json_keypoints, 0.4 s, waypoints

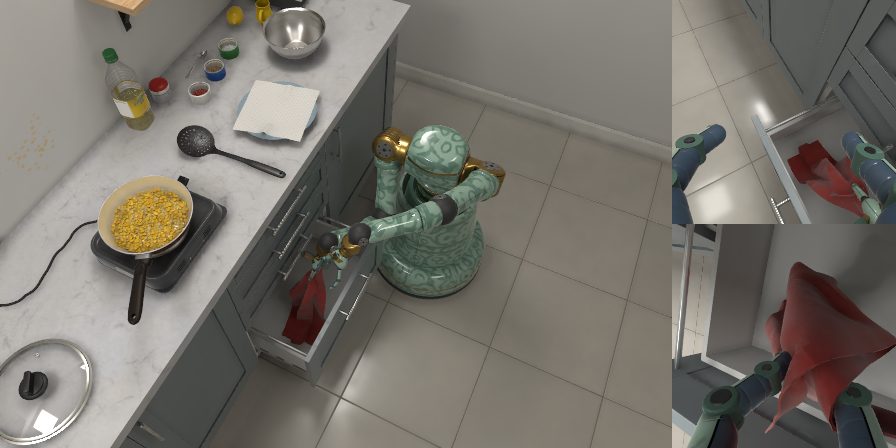R 541 -265 473, 48 -21 -85, -87 -27 -42, 0, tips 0 0 96, 0 7 99. L 649 -134 781, 62 -36 -70, -50 -86 0, 59, tips 0 35 96, 0 -35 97. Camera 1258 266 2193, -47 -27 -84, -45 89 -3
{"right": {"points": [483.1, -238.9, 575.1, 549.4, -261.9, 477.2, 532.0, -267.3, 468.8], "thumb": [0.0, 0.4, 96.4], "index": [0.0, 7.2, 99.1]}, "left": {"points": [575.0, -91.0, 864.7, 629.3, -168.6, 781.0, 669.1, -100.2, 780.9], "thumb": [0.0, 35.2, 96.1], "index": [0.0, -34.8, 96.6]}}

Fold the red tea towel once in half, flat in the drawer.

{"right": {"points": [453.0, -230.7, 544.1, 512.5, -255.2, 442.3, 495.0, -262.6, 435.8], "thumb": [0.0, 19.7, 82.6], "index": [0.0, -25.5, 74.3]}, "left": {"points": [574.9, -91.1, 864.6, 629.1, -168.8, 781.0, 669.1, -100.2, 780.9], "thumb": [0.0, 35.3, 96.1], "index": [0.0, -35.1, 96.6]}}
